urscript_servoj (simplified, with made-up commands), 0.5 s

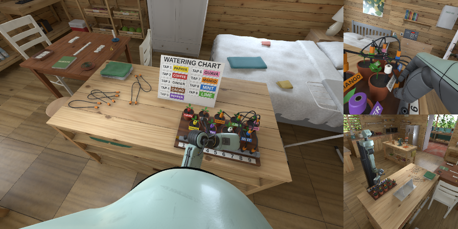R joints 4 -5 125 -51 -85 78, 513 -202 895, 42 -28 -86, 0 -95 32, 10, tips 20 36 148, 21 77 150, 8 53 90, -14 49 80. Torso joints 602. Base. Camera 102 18 1575, 59 15 -79, 25 -97 0
servoj([0.0698, -0.0811, 2.1756, -0.8884, -1.4777, 1.3673])
rq_move(232)
set_thumb([0.020, 0.036, 0.148])
set_index([0.021, 0.077, 0.150])
set_middle([0.008, 0.053, 0.090])
set_ring([-0.014, 0.049, 0.080])
set_torso([0.602])
set_base([0.000, 0.000, 0.0000])

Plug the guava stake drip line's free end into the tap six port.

servoj([0.0615, -0.0757, 2.1409, -0.9120, -1.4565, 1.3657])
rq_move(233)
set_thumb([0.020, 0.035, 0.149])
set_middle([0.008, 0.052, 0.090])
set_ring([-0.014, 0.049, 0.079])
set_base([0.000, 0.000, 0.0003])
